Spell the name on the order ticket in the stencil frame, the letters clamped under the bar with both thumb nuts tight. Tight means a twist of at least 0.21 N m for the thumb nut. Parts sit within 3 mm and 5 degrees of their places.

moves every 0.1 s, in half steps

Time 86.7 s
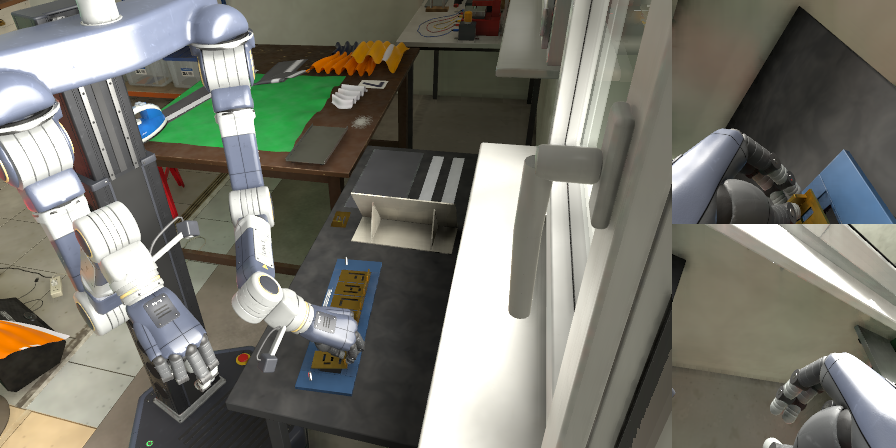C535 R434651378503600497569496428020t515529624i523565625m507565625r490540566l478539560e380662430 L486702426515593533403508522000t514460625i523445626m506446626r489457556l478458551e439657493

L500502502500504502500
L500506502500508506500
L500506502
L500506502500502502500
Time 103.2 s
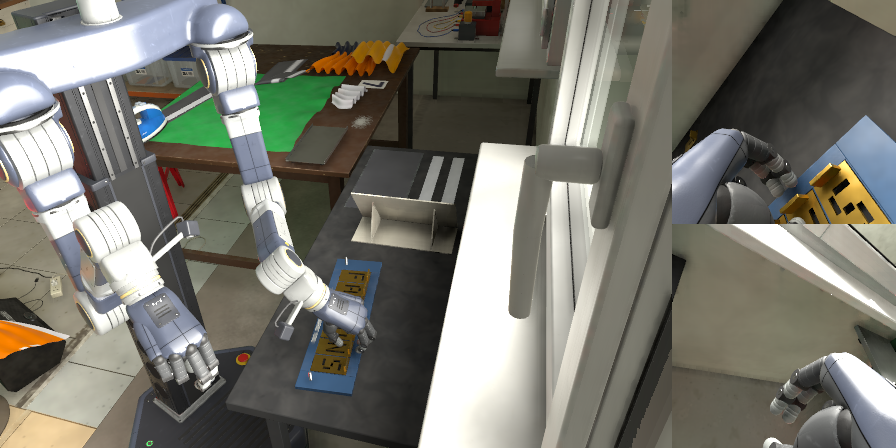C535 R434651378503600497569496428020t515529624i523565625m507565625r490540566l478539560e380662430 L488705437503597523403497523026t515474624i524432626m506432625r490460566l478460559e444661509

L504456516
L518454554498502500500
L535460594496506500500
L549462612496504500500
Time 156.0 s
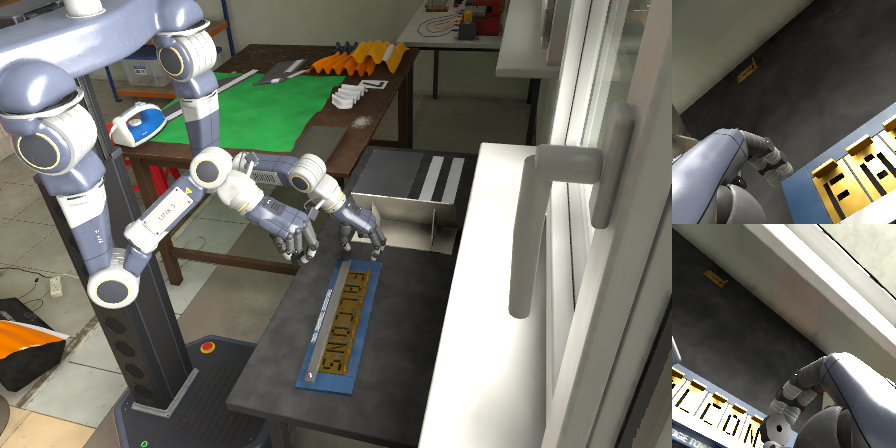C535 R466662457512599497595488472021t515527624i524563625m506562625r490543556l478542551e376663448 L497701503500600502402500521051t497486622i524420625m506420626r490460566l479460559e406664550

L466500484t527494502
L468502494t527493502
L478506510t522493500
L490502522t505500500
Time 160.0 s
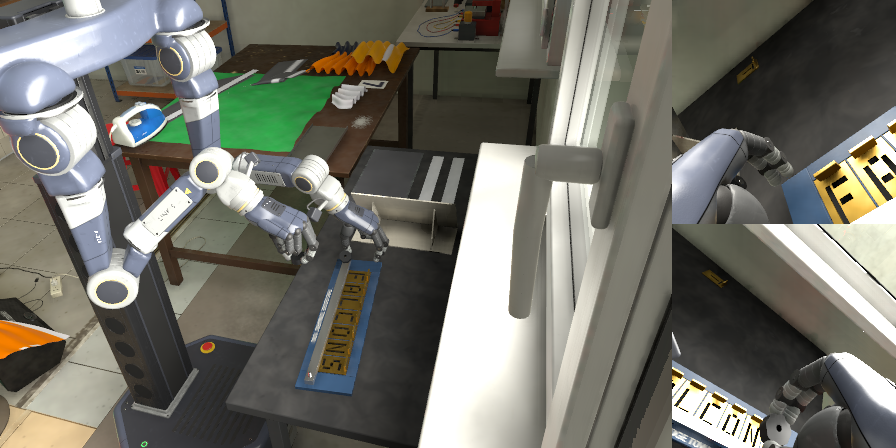C535 R466662456512599497595488472021t516527624i524563625m507563625r490543556l478542551e376663448 L498702503500600502402500521054t502489623i524420625m506420626r490460566l479460559e407664550

L474502474t517494501
L466504480t520496502
L470498500t503500500
L474496514t496502500
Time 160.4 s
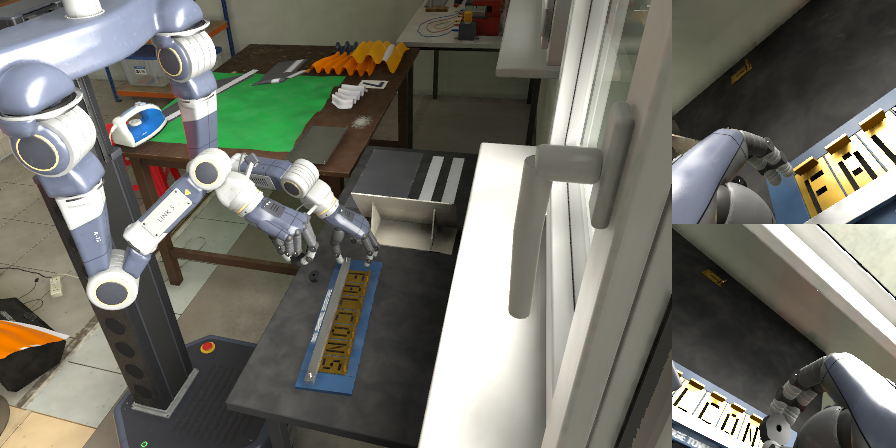C535 R466662456512599497595488472021t516527624i524563625m507563625r490543556l478542551e376664448 L492702500500600501402500521050t519485625i524420625m506420626r490460566l479460559e404664551

L482498522
L494500526
L504500526
L512500524
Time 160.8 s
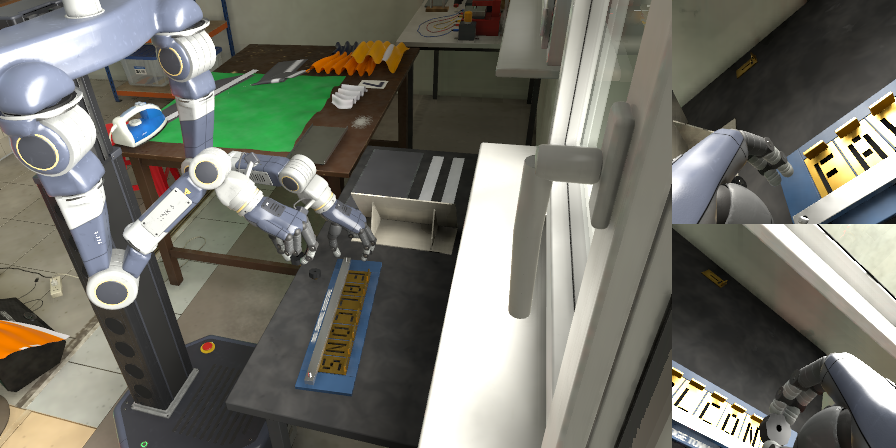C535 R466662456512599497595488472021t516527624i524563625m507563625r490543556l478542551e376663448 L492702506500600501402500521051t516486624i524420625m506420626r490460566l479460559e401663553

L520500516
L524498508
L524498496
L522498488
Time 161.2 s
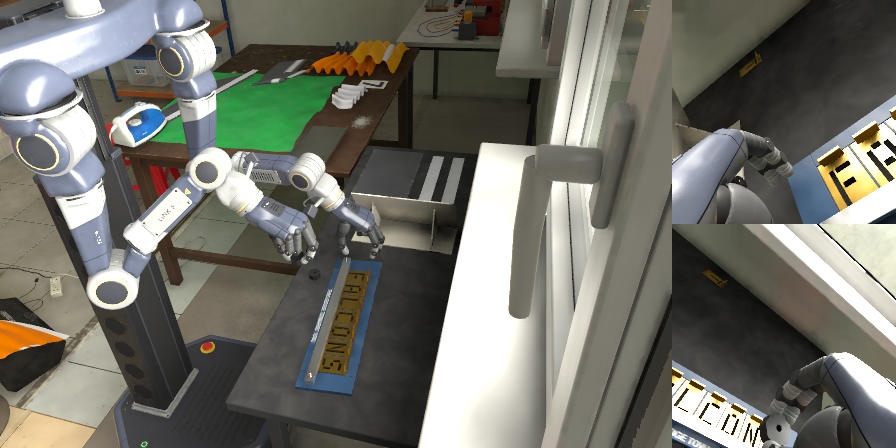C535 R466662456512599497595488472021t516527624i524563625m507563625r490543556l478542551e376663448 L497702507500600501402500521051t516486624i524420625m506420626r490460566l479460559e404663551

L514498478
L504500474
L494500474
L484500478
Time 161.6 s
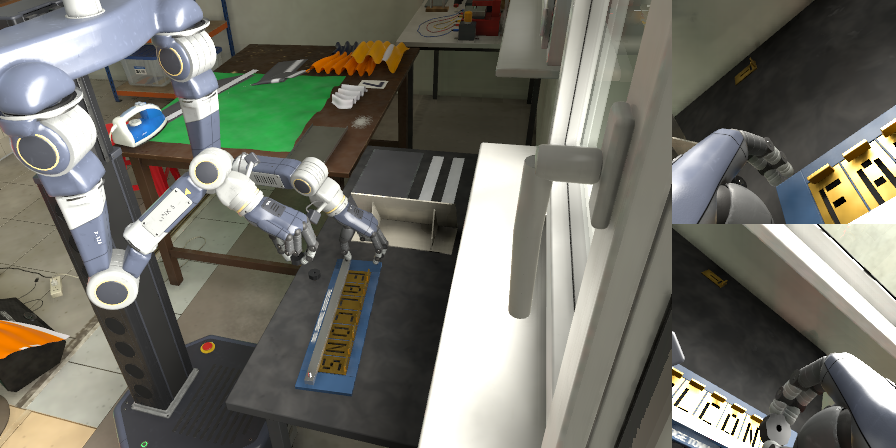C535 R466662456512599497595488472021t516527624i524563625m507563625r490543556l478542551e376663448 L498702501500600501402500521051t516486624i524420625m506420626r490460566l479460559e407664550

L476498484
L472498494
L472500504
L476498512
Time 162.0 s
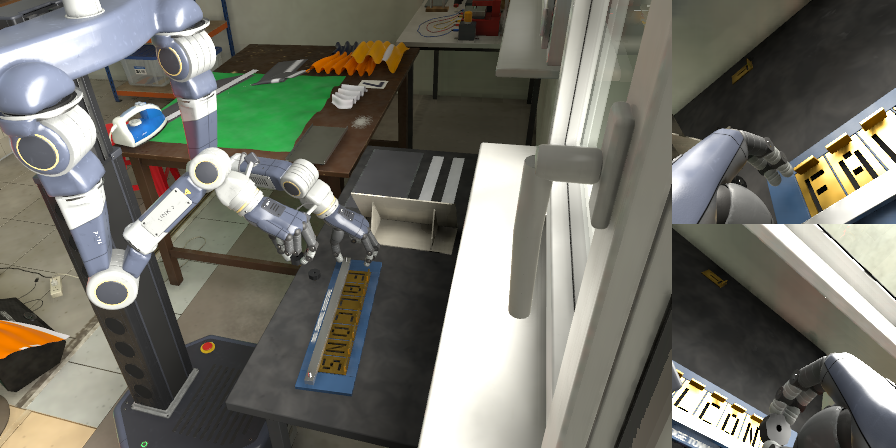C535 R466662456512599497595488472021t516527624i524563625m507563625r490543556l478542551e376663448 L492702501500600501402500521051t516486624i524420625m506420626r490460566l479460559e404663552

L482498520
L492498526
L502500528
L512500524
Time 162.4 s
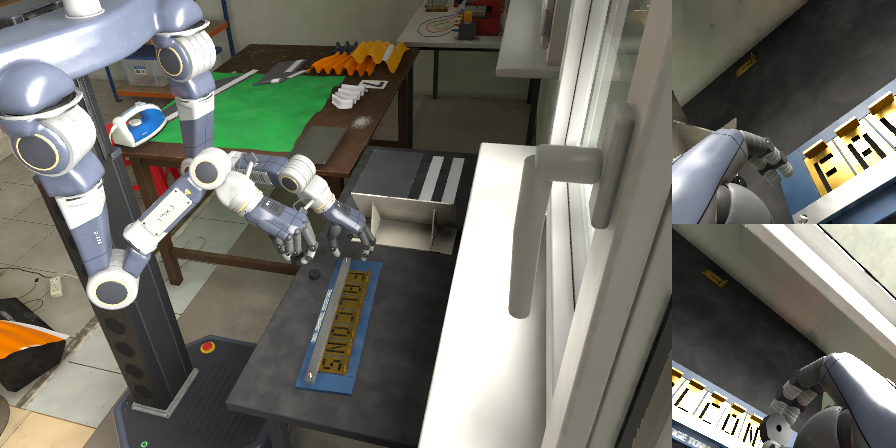C535 R466662456512599497595488472021t516527624i524563625m507563625r490543556l478542551e376663448 L491702506500600501402500521051t516486624i524420625m506420626r490460566l479460559e400663553

L520500516
L526498508
L526498498
L520500488
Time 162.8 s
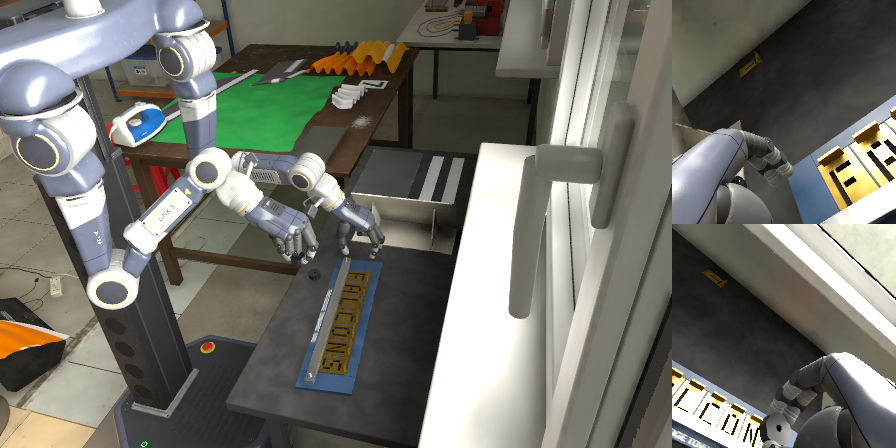C535 R466662456512599497595488472021t516527624i524563625m507563625r490543556l478542551e376663448 L497702507500600501402500521051t516486624i524420625m506420626r490460566l479460559e404663551

L512500478
L504500474
L496500474
L486500478
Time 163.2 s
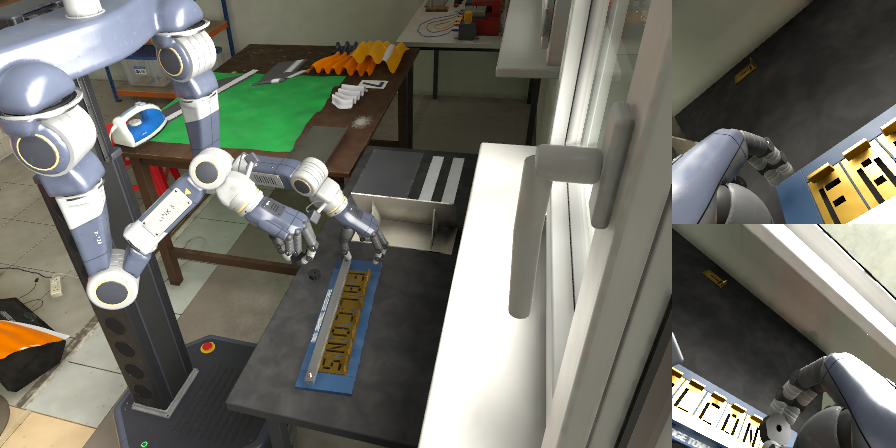C535 R466662456512599497595488472021t516527624i524563625m507563625r490543556l478542551e376663448 L498702501500600501402500521051t515486624i524420625m506420626r490460566l479460559e407664550

L478498484
L474498494
L472498504
L476498512
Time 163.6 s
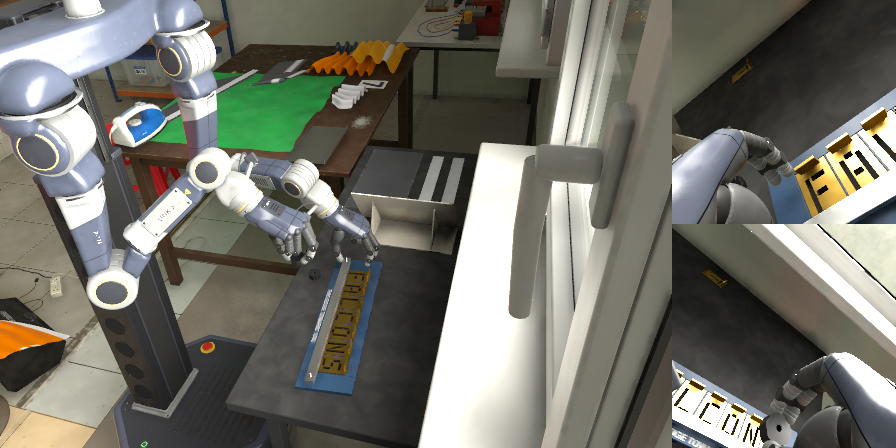C535 R466662456512599497595488472021t516527624i524563625m507563625r490543556l478542551e376663448 L492702501500600501402500521051t515486624i524420625m506420626r490460566l479460559e404663551

L482500522
L492500528
L502498528
L512498524
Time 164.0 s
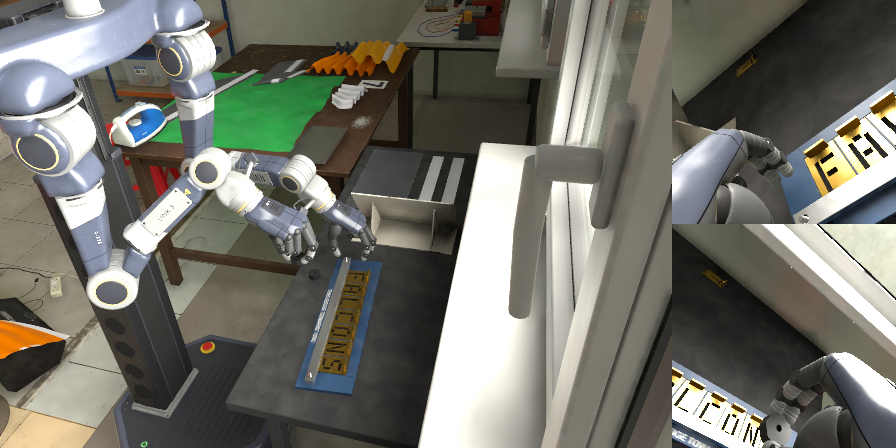C535 R466662456512599497595488472021t516527624i524563625m507563625r490543556l478542551e376663448 L492702506500600501402500521051t515486624i524420625m506420626r490460566l479460559e400663553

L520500516
Rt500511497i499494499m500495498 L524500510
L514498514
L496498518
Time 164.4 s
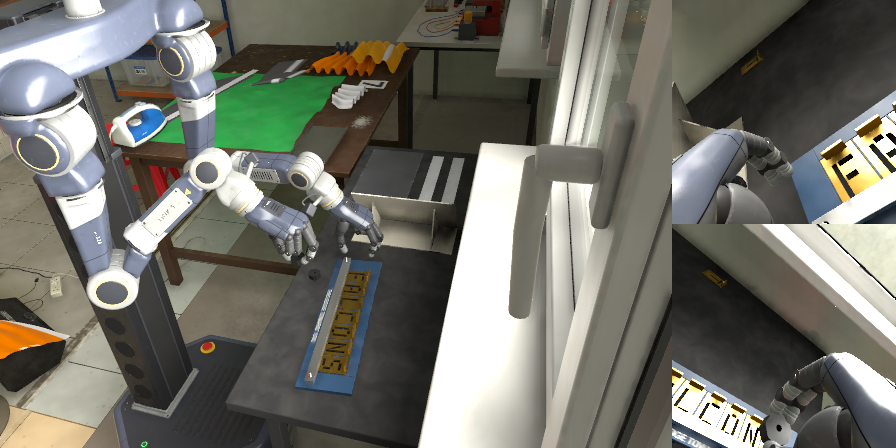C535 R466662456512599497595488472021t515527624i524563626m507563625r490543556l478542551e376663448 L496702510500600501402500521051t515486624i524420625m506420626r490460566l479460559e402663552

L474498508
L460500496
L458500482
L466500474
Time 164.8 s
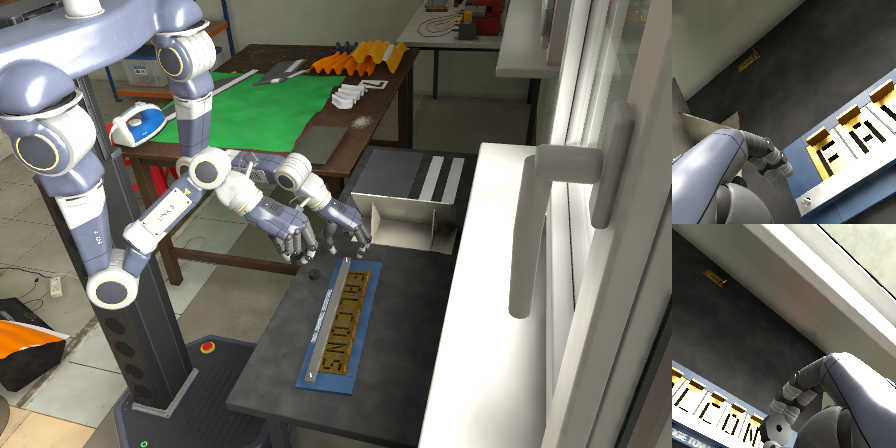C535 R466662456512599497595488472021t515527624i524563626m507563625r490543556l478542551e376663448 L488702508500600501402500521051t515486624i524420625m506420626r490460566l479460559e397663555

L480500480
hold
hold
hold
R498488500 L492488498500492500500t500499500i500501500m500501499
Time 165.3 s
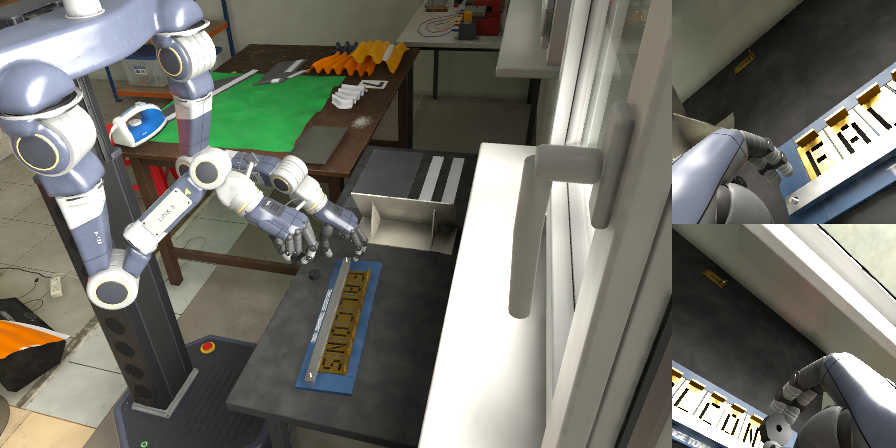C535 R466662456512599497595488472021t515527624i524563626m507563625r490543556l478542551e376663448 L486702506500600501402500521051t515486624i524420625m506420626r490460566l479460559e397663556

R498476500 L480478490500482500500t500494500i499503500m500503499r500500499
R498462500 L458478476500470500500t500497500i500503500m500504500r500501500
R498454500 L438484468500460500500t500497500i500501500m500501500r500501500
R498460500 L434494468500458500500t500494499i500504500m500504500r500500499l500500499
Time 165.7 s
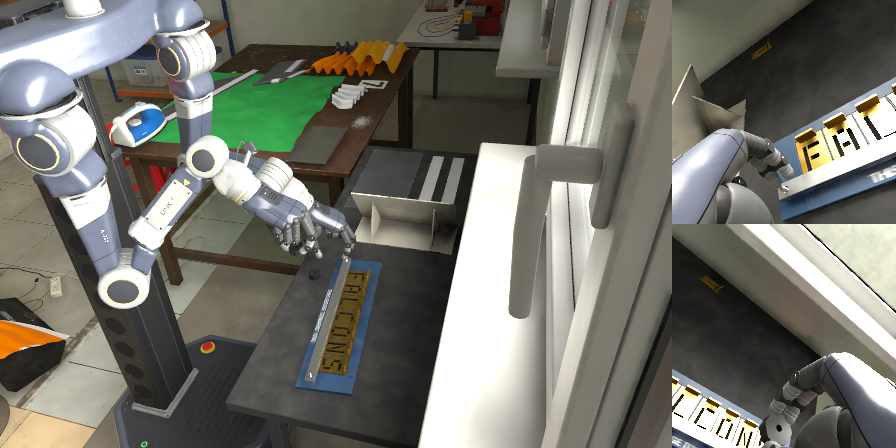C535 R466655456512599497595488472021t515527624i524563626m507563625r490543556l478542551e383663448 L478698502500600500400500499045t515483624i524422625m506423625r490460566l479460559e397663557

R498470500 L442506472500464500500t500499500i500501500m500501500r500499500l500501500
R498484500 L462518480500474500500t500495500i500503500m500503500r500499499l500500499
L480524488500486500500t500503500i501500500m500499500r500500501l500500501
Rt502512497 L490516496500494502500i500501500
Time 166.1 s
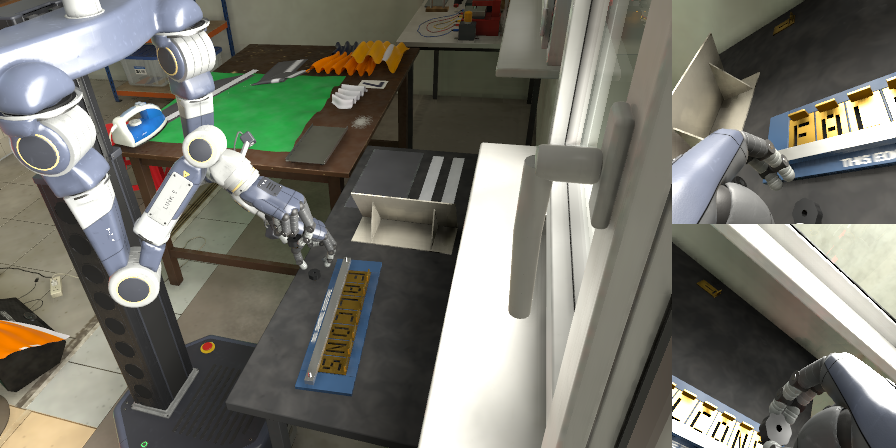C535 R466651456512599497595488472021t515527624i524563626m507563625r490543556l478542551e387662448 L469701497501600500402501479039t515479624i524425625m506425625r490460565l479461559e400663557

Li500499500
hold
hold
L498504500
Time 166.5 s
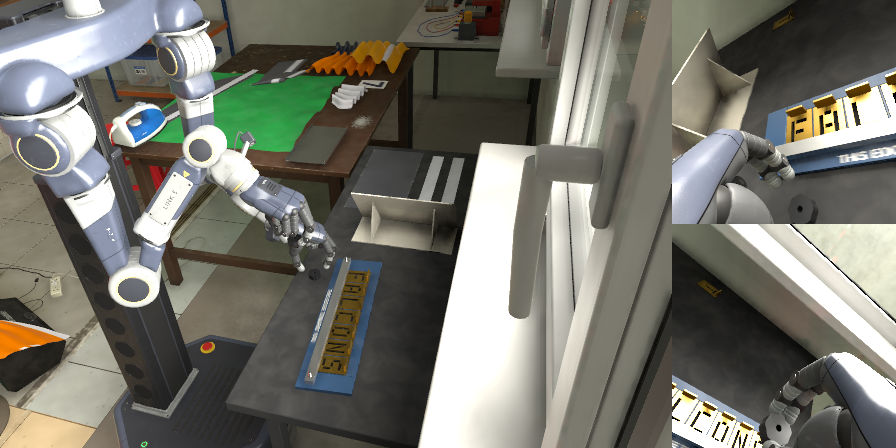C535 R466651456512599497595488472021t516527624i524563626m507563625r490543556l478542551e387662447 L469702497500600500402500478043t515482624i524424625m506424625r490460566l478461560e400663557

L496510500498500498500
L496514500
L498516500
L498516500
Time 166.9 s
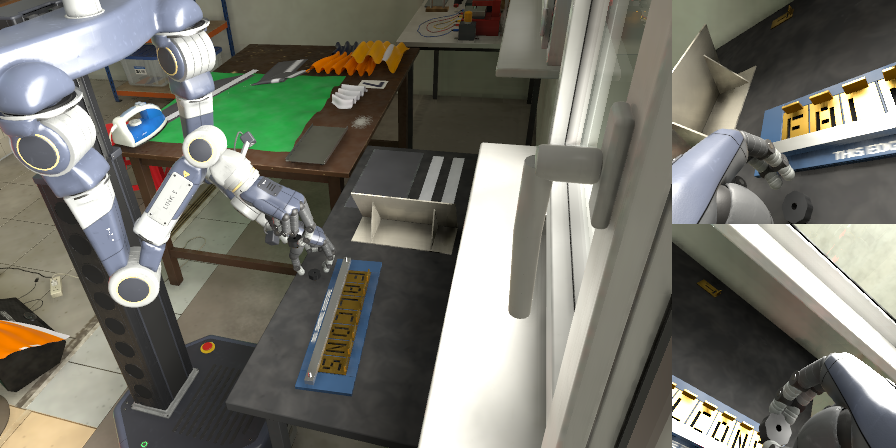C535 R466651456512599497595488472021t516527624i524563626m507563625r490543556l478542551e387662448 L469705497500600499402500478043t515482624i524424625m506424625r490460566l478461560e399663558

L498514500
L498512500
L498510500
hold
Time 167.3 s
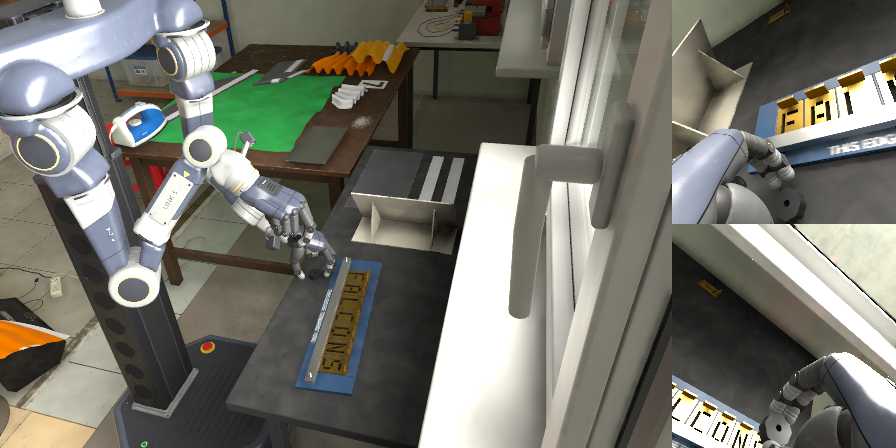C535 R466651456512599497595488472021t516527624i524563626m507563625r490543556l478542551e387662448 L468708497501600500402500478043t515482624i524424625m506424625r490460566l478461560e399663558

hold
hold
Lt500495500i500505500m500505500
hold
Li500505500m500505500
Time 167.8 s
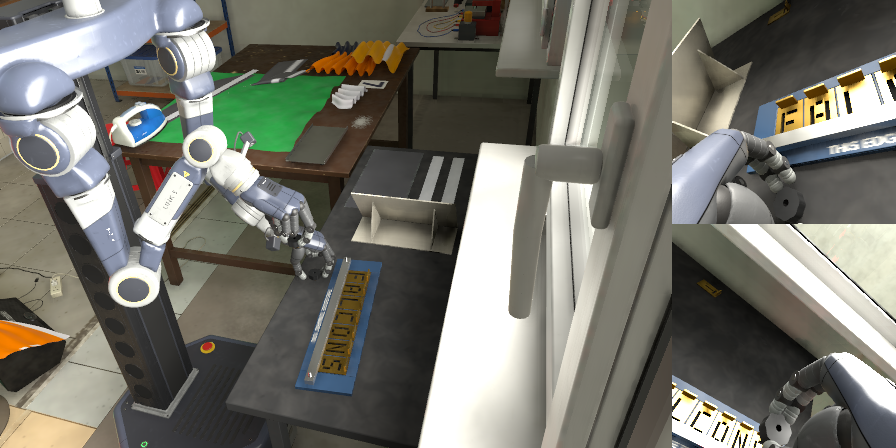C535 R466651456512599497595488472021t516527624i524563626m507563625r490543556l478542551e387662448 L468708497501600499402500478035t515478624i524428625m506428625r490460566l478461560e399663558

Lt500497500i500505500m500505500
Lt500497500i500505500m500505500
Lt500497500i500505500m500505500
Lt500497500i500505500m500505500
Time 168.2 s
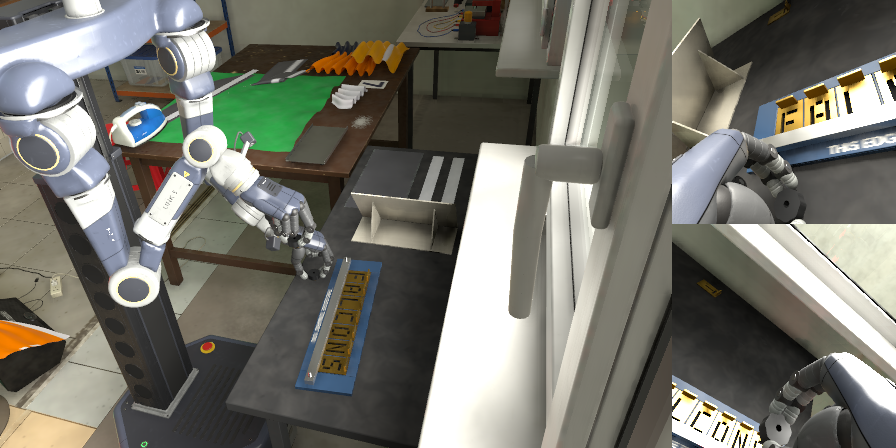C535 R466651456512599497595488472021t516527624i524563626m507563625r490543556l478542551e387662448 L468708497501600499402500478027t515476624i524434625m506433625r490460566l478461560e399663558

Lt500497500i500505500m500505500
Lt499496500i500505500m500505500
Lt499501500i500505500m500499500
Lt500499500i500501500m500501500
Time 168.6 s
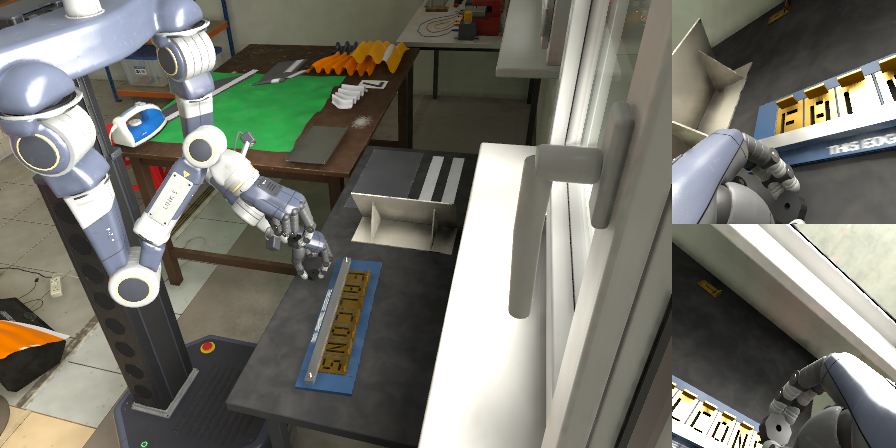C535 R466651456512599497595488472021t516527624i524563626m507563625r490543556l478542551e387662448 L468708497501600499402500478023t515476625i524439626m507436626r490460566l478461560e399663558

Lt501493499i499502499m500503499r500500499l501500499
L500490502t502488498i499503499m500506498r500500497l501500497
L500472502t501491498i499503499m500504498
L516456508500498500500t501491498i499505499m499506498r500500497
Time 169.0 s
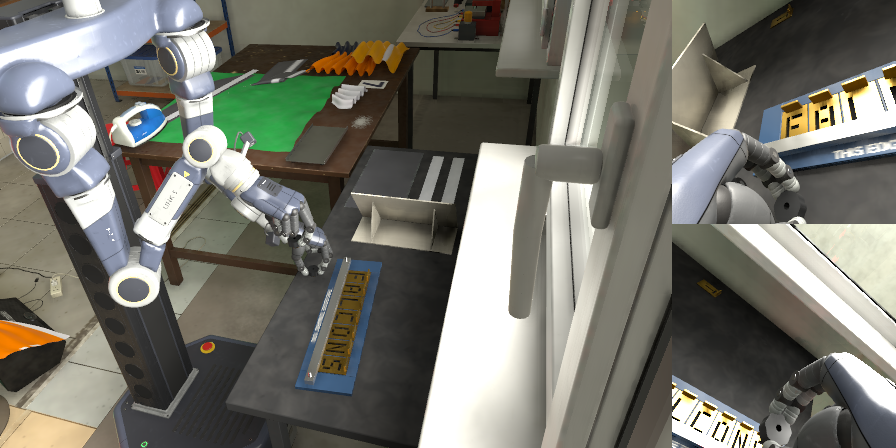C535 R466651456512599497595488472021t516527624i524563626m507563625r490543556l478542551e387662448 L469704497500600499402500478021t516473624i524439626m507437625r490460563l479461557e399663558

L542446522500494500500r500500497l500500498
L562454532500492500500l500500498
L572478538500492500500t500490498r500500497l500499498
L566498534500492500500r500500497l501499498
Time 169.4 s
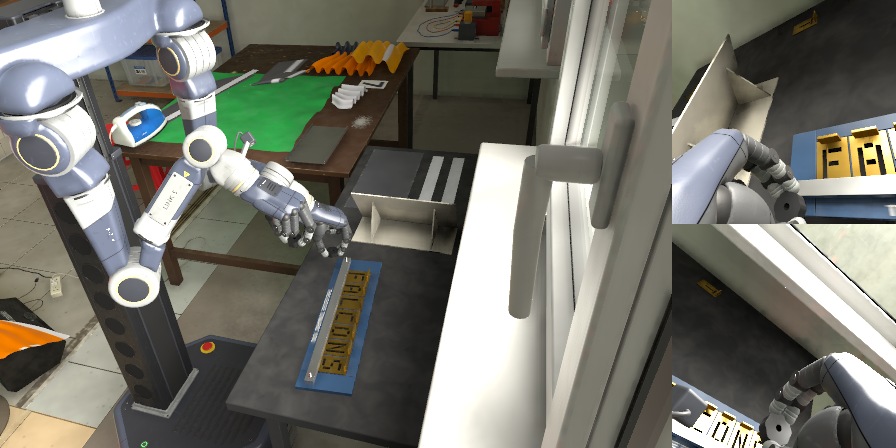C535 R466651456512599497595488472021t516527624i524563626m507563625r490543556l478542551e387662448 L483697504500600499404500472020t515474624i524439626m506437626r490460560l479460555e403663553

L546508526500494500500
L522510514t501489497m500506498r500499497l500499498
L506508504500498498500l500500498
Li499505498l500499498
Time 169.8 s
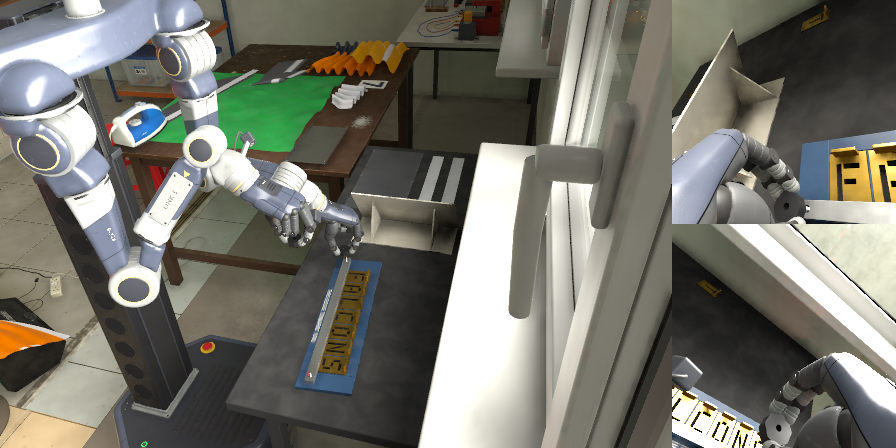C535 R466651456512599497595488472021t516527624i524563626m507563625r490543556l478542551e387662448 L488699506500600499405500470020t515473624i524439626m506437626r490459557l479459552e405664552

Lr499499499l500499499
L498500500
Lr500498499
hold
L498500500
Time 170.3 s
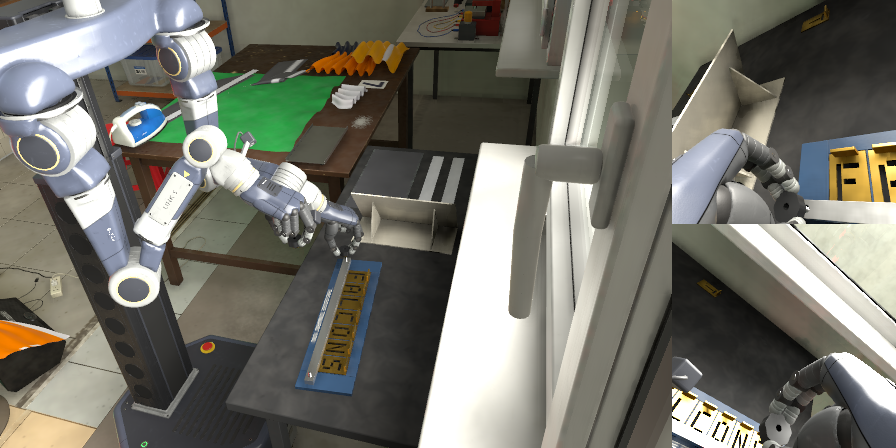C535 R466651456512599497595488472021t516527624i524563626m507563625r490543556l478542551e387662448 L488699506501600499405500470020t515473624i523440625m506437626r490457556l478458551e405663552

L500502498
L502504496
L500504498
L498504500
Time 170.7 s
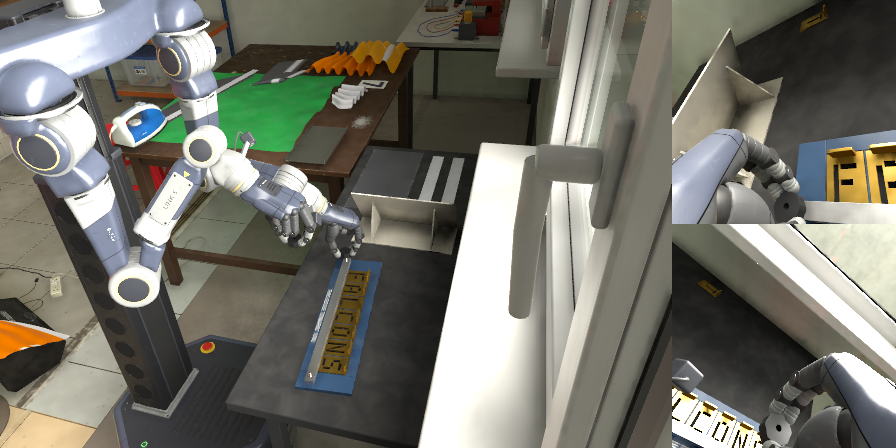C535 R466651456512599497595488472021t516527624i524563626m507563625r490543556l478542551e387662448 L488700506501600499405500470020t515473624i523440625m506437626r490457556l478458551e406664552

hold
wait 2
L500498500
L502498500
hold
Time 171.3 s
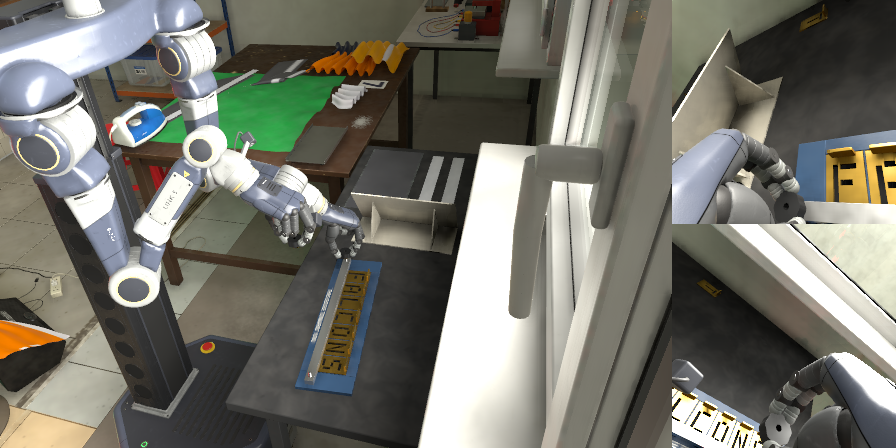C535 R466651456512599497595488472021t516527624i524563626m507563625r490543556l478542551e387662448 L489700506501600499405500470020t515473624i523440625m506437626r490457556l478458551e406664551

L500500500
L498502500
L498502500
L498504500
